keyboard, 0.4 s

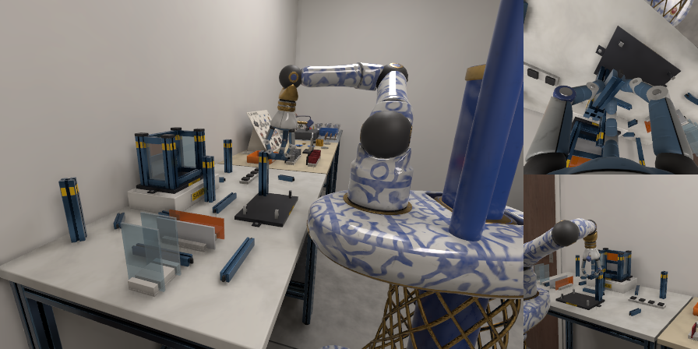R 64 187 898, -11 99 3, -32 -1 -95, 26, tips 0 -19 146, 19 12 146, -19 12 146. Base. Camera 355, 0 28 96, 100 -1 0

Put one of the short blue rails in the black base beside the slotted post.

> f55 w1 x15
